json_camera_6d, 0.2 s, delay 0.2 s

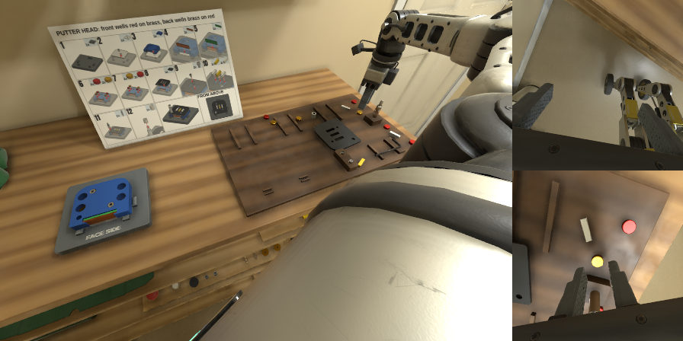R 345 -217 664, 0 63 78, 61 -62 50, 29. L -434 222 89, 0 63 78, 77 -50 40, 110. Base. Head -44 51. Camera 433, 0 -63 -78
{"right": {"position": [0.345, -0.217, 0.664], "rotation": [-0.792, -0.475, 0.382, 0.610, -0.617, 0.498], "gripper": 0.029}, "left": {"position": [-0.434, 0.222, 0.089], "rotation": [-0.639, -0.597, 0.485, 0.769, -0.496, 0.403], "gripper": 0.110}, "base": [0.000, 0.000, 0.000], "head": [-0.762, 0.890]}

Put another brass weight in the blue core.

{"right": {"position": [0.344, -0.206, 0.679], "rotation": [-0.792, -0.475, 0.382, 0.610, -0.617, 0.498], "gripper": 0.029}, "left": {"position": [-0.434, 0.222, 0.090], "rotation": [-0.639, -0.597, 0.485, 0.769, -0.496, 0.403], "gripper": 0.110}, "base": [0.000, 0.000, 0.000], "head": [-0.759, 0.889]}
